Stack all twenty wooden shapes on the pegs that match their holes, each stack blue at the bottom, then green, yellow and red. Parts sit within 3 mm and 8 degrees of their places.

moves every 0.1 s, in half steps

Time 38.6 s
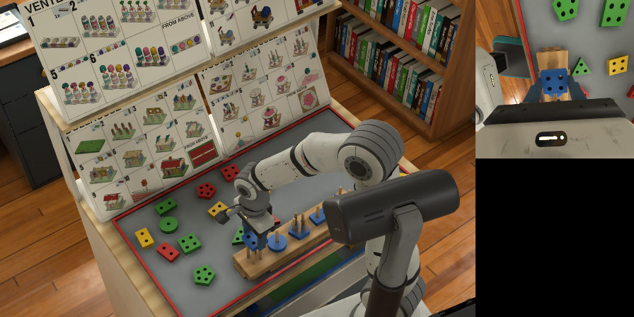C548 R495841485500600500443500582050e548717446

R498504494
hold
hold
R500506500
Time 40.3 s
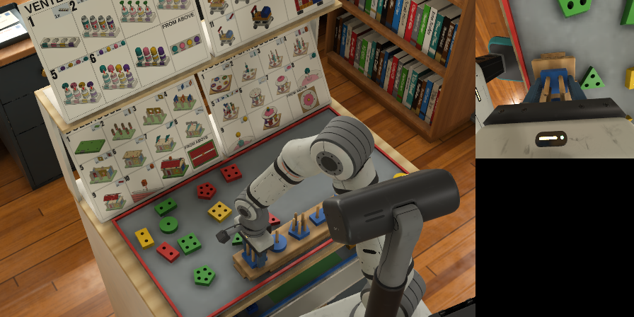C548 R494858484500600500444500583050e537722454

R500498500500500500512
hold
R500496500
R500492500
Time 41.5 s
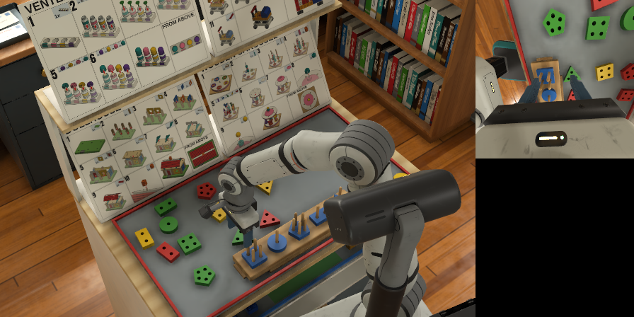C548 R483837488500600500445500584062e542719448

R393506536500504500500
R397518538500506500500
R399532540
R413552534500504502500
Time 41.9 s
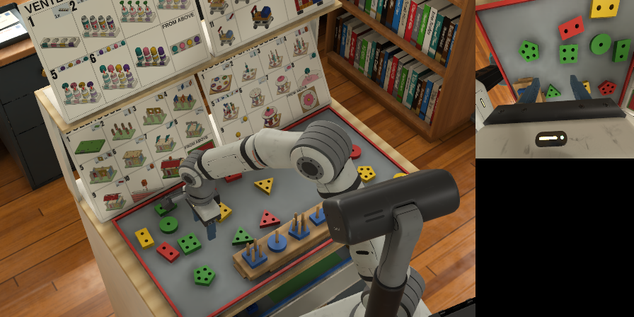C548 R460840496501600500448500585062e525728457

R430568525500504502500
R460562515
R484548506
R498524500
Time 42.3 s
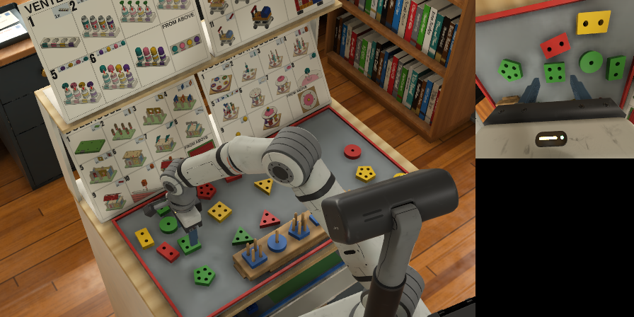C548 R450852499501600500450501586062e514737462

hold
hold
hold
R500528500
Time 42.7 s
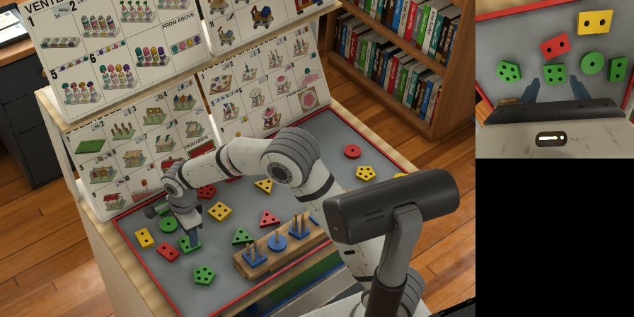C548 R450854499500600500450500586062e514737463

R500554502
R500552502
R502530500500500500485
R502514498
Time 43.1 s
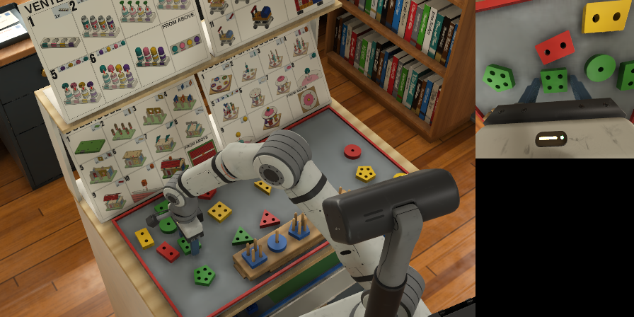C548 R450863499500600500450500586061e510741465

hold
hold
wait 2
R500500500500500500496
R500494500
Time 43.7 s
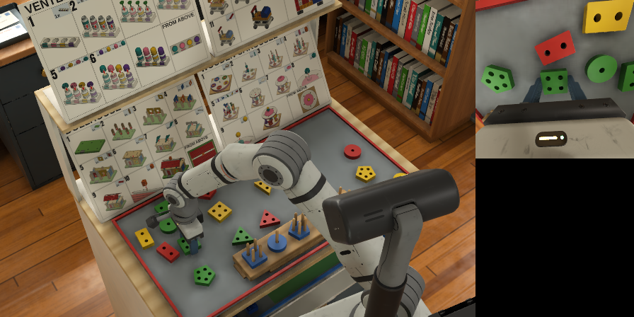C548 R450864499500600500450500586050e509742465

R502486500
R502468500
R508446498
R524418492500498500500
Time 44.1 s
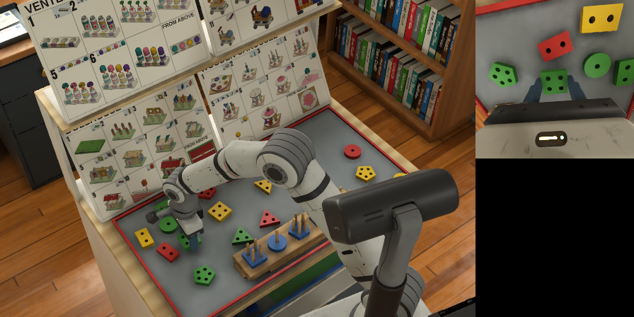C548 R451857499500600500450500586050e513738463

R544404485500496500500
R572414475500494500500
R595438466500494498500
R609466460500494498500
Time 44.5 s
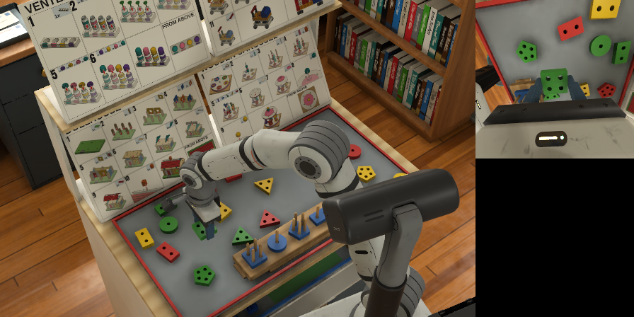C548 R465840494500600500446500584050e529725455

R615488458
R613502460498496498500
R603506464
R574512473500498500500
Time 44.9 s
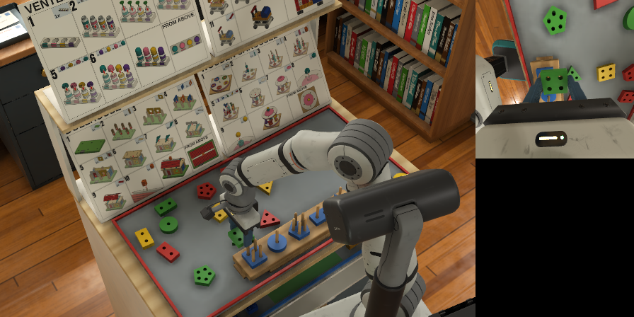C548 R489839486500600500444500583050e546718447

R544514483
R518510494
hold
hold
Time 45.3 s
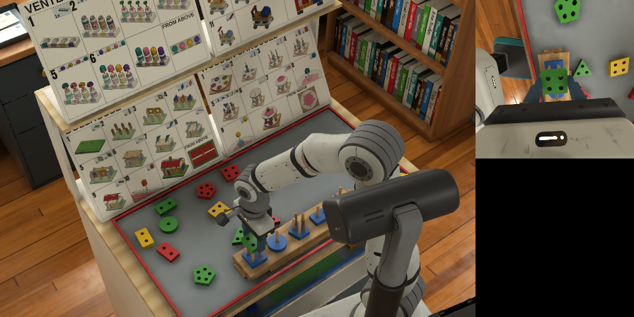C548 R494841484500600500444500583050e549717445

R500500500
R500502500
R500508498
R500512498
R500516500
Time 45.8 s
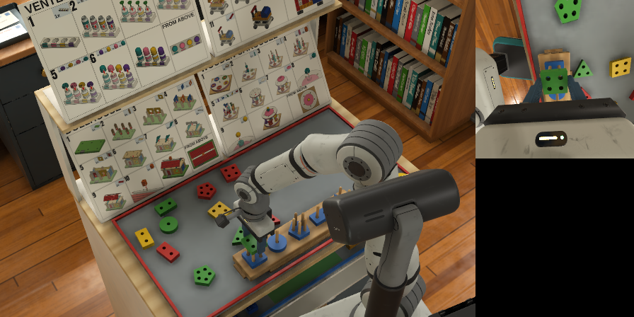C548 R494842484500600500444500583050e548717446

R500518500
R500526500
R500534498
R500540500
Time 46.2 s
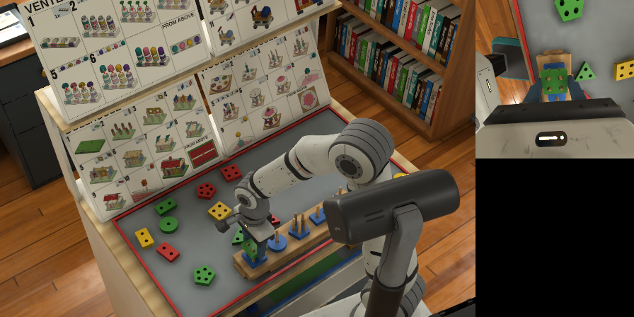C548 R494848484500600500444500583050e544718449

R500538500
R500528500
R500518500
R500508500
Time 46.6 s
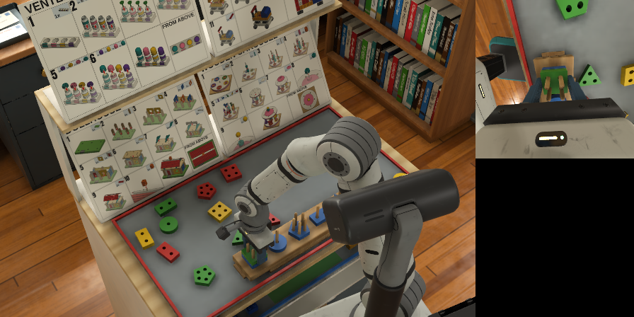C548 R494854484500600500444500583050e539721452

hold
hold
R500498500500500500518
hold
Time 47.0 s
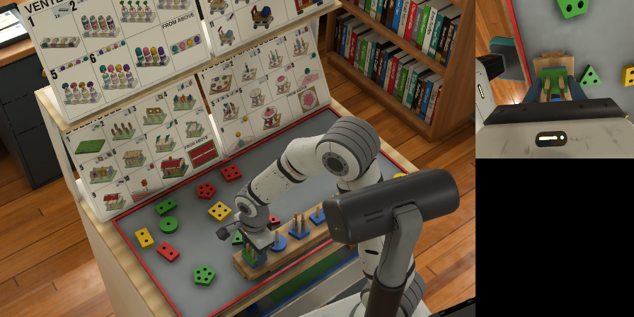C548 R494854484500600500444500583056e539721452

R500498500
R500496500
R500492500
R498484500
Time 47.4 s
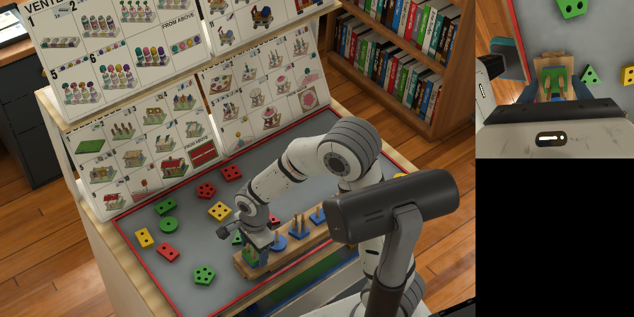C548 R494853484500600500444500583068e540720452

R492464496500498500500
R480446492500494500500
R450440485500482500500
R416446478500468500500
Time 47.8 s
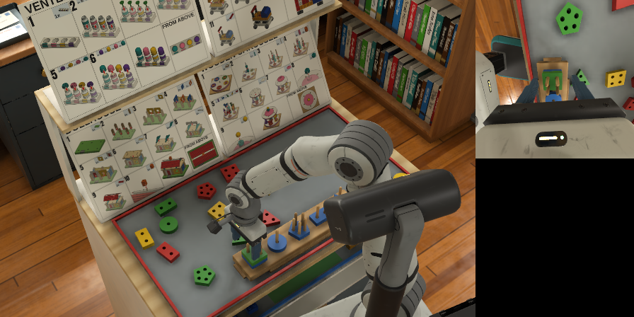C548 R487842482500600500436500577068e544718447

R389472470500458500500
R381504466500456500500
R397540472500460500500
R424566479498466500500
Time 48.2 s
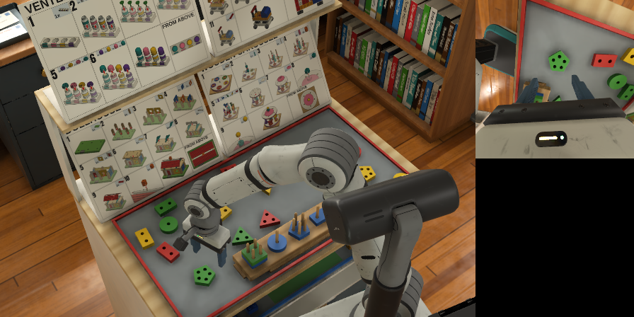C548 R464845475501600500416500554068e530723447

R458564489498478500500
R484548496
R498524500500498502500
hold
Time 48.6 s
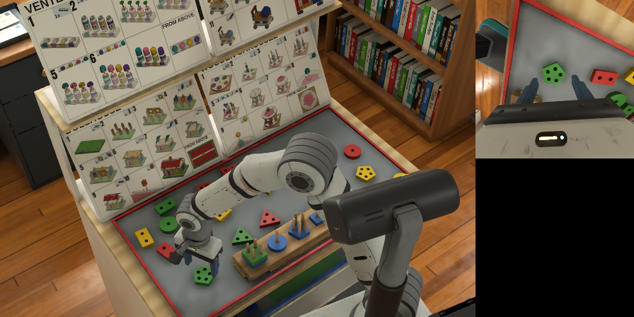C548 R460854474501600500412501548068e521728450

R500502500
hold
R500504500
R500526500
R500548500
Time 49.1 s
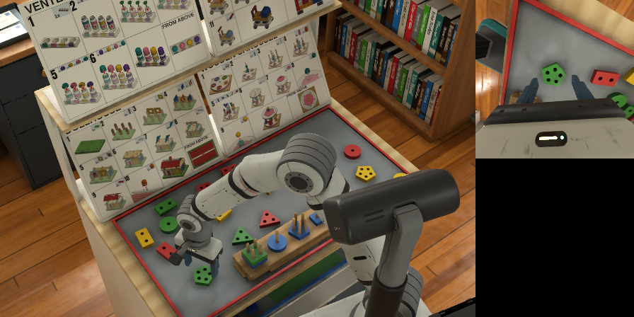C548 R460856474500600500412500548068e519729450

R500548500
R502532500500500500485
R502514500
R500506500
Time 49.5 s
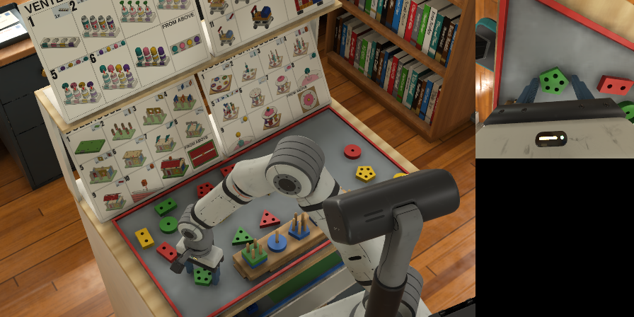C548 R460863474500600500412500548064e515733452

hold
hold
hold
R500498500500500500496
R500494500
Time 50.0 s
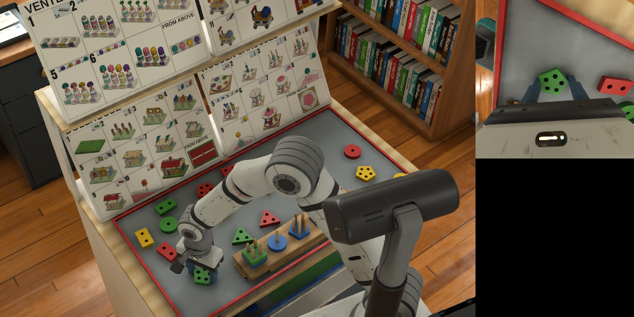C548 R460863474500600500412500548056e515733452

R502486502
R506462504
R512438506500502500500
R530420513500508500500
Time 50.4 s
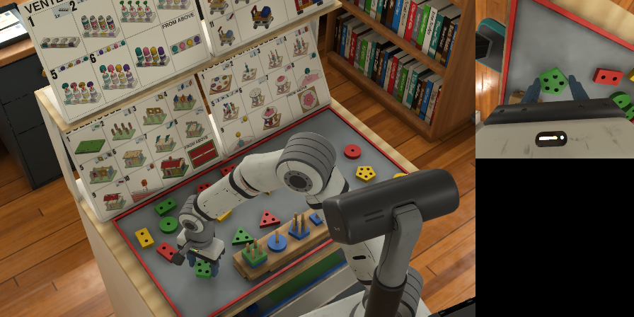C548 R462854475500600500413500549056e520729451

R550416523500514500500
R573428535500518500500
R589446540500522500500
R597466544500524498500
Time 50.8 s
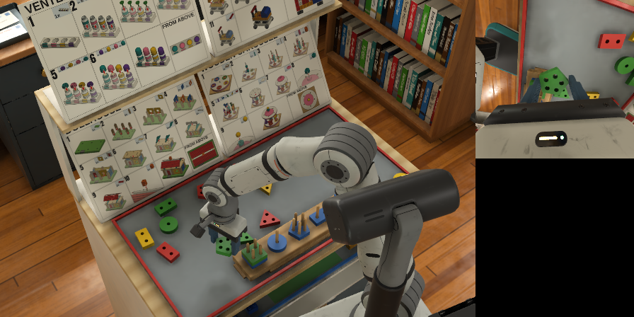C548 R478840483499600500421500561056e537720448

R601480548500524498500
R603490550500524498500
R605496550502524498500
R605500550502522498500
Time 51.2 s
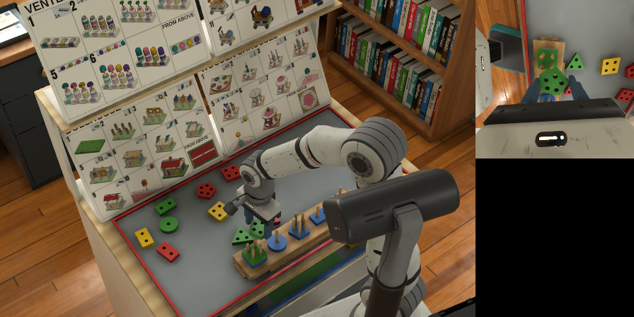C548 R500838493500600500433500574056e550717447

R603502550502522498500
R601506550500520498500
R597510546500514498500
R573514535502508498500
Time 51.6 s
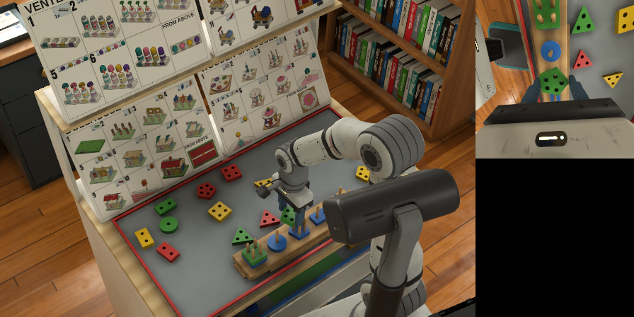C548 R521839504500600499443500582056e557716448

R544514523
R520510512
R508504504500500500500
hold
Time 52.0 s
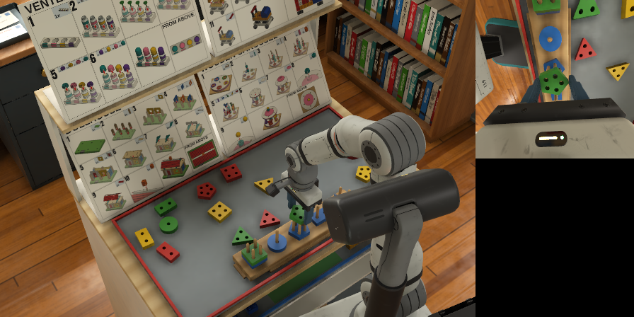C548 R525841506500600500443500582056e558716449

hold
R498506500
R496512500
R496516500
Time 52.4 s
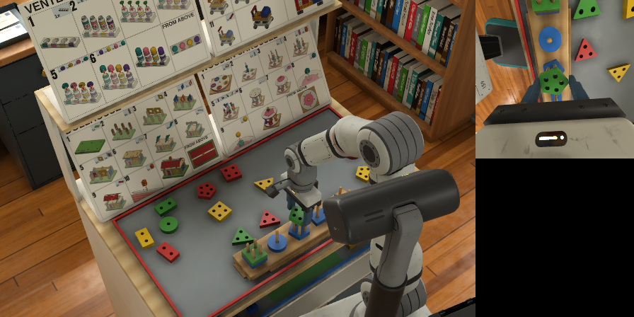C548 R525843506500600500443500582056e558716450

R498518500
R500526500
R500536500
R500540500
